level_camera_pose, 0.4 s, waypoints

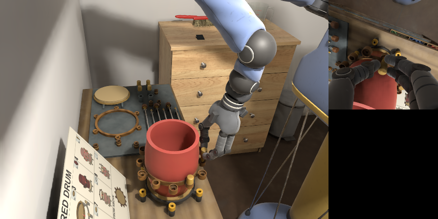R 155 600 629, -24 97 2, 42 12 -90, 10, tips 0 -18 177, 15 12 177, -15 18 179. Base. Camera 782, 2 58 81, 100 -3 0
R539650407476597502542512410010t500500500i500500500m500500500 B500500500

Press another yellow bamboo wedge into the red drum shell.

R539657408476597503542513410000t500506498i500499499m500491497
